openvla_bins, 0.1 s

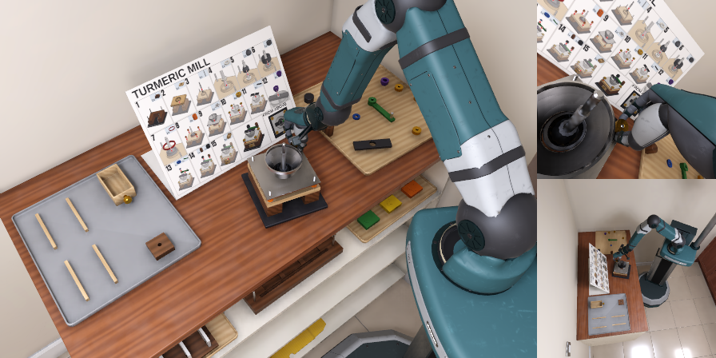R 69 -92 1253, 1 62 78, -49 -68 54, 8, tips 11 30 124, 20 62 126, 7 44 71. Base. Camera 1029, -1 -62 -78

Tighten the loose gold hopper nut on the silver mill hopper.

128 128 128 128 128 128 0 129 128 128 128 128 128 128 128 128 128 128 128
